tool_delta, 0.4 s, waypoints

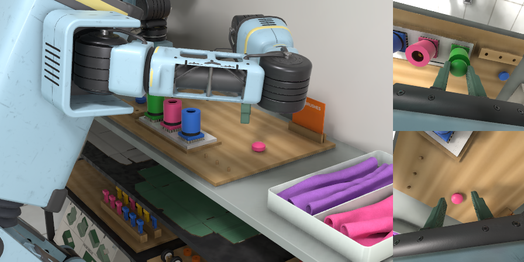R 121 510 1346, 0 100 1, 14 -1 99, 50. L -109 484 1507, 0 100 0, -56 0 83, 32. Base. Camera 612, 0 38 92, 100 0 0

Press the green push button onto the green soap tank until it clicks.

R466488540500500424500 L501501500500500500493 B500500500
